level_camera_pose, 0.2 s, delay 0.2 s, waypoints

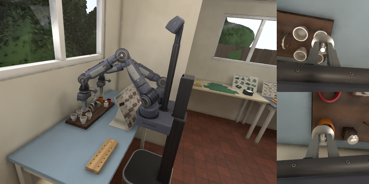R -323 597 1369, 0 100 0, -14 1 -99, 16. L -345 545 943, 0 100 0, -23 0 -97, 16. Base. Camera 721, 4 37 93, 99 -11 0
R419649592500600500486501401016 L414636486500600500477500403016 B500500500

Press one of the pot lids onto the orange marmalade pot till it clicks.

R418654591500600500486500401000 L416634490500600500475500403000
